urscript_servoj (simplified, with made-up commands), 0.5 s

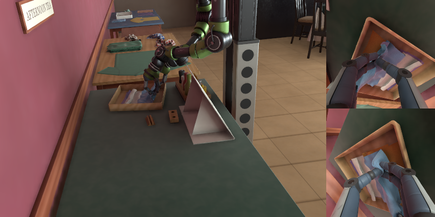R joints -45 -25 89 -74 -66 -69, 347 -175 77, 41 -19 -89, -78 45 -45, 0, tips 0 -6 142, 12 5 144, -12 6 144. L joints -43 -8 87 -38 -54 -103, 393 -9 85, 7 -14 -99, 97 24 4, 0, tips 0 -2 143, 12 -14 146, -12 -18 144. Torso joints 840. Base. Camera 467 1622 743, -7 -90 -42, -99 11 -7
right: servoj([-0.7841, -0.4315, 1.5598, -1.2979, -1.1456, -1.2110])
right: rq_move(255)
right: set_thumb([0.000, -0.006, 0.142])
right: set_index([0.012, 0.005, 0.144])
right: set_middle([-0.012, 0.006, 0.144])
left: servoj([-0.7563, -0.1422, 1.5198, -0.6715, -0.9342, -1.8036])
left: rq_move(255)
left: set_thumb([0.000, -0.002, 0.143])
left: set_index([0.012, -0.014, 0.146])
left: set_middle([-0.012, -0.018, 0.144])
set_torso([0.840])
set_base([0.000, 0.000, 0.0000])

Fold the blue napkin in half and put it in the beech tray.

right: servoj([-0.7491, -0.3605, 1.4402, -1.4252, -1.1810, -1.0894])
right: set_thumb([0.000, 0.004, 0.137])
right: set_index([0.012, -0.004, 0.140])
right: set_middle([-0.012, -0.003, 0.140])
left: servoj([-0.7153, -0.0920, 1.4008, -0.7959, -0.7545, -1.7273])
left: set_thumb([0.000, -0.014, 0.135])
left: set_index([0.012, 0.001, 0.141])
left: set_middle([-0.012, -0.010, 0.142])
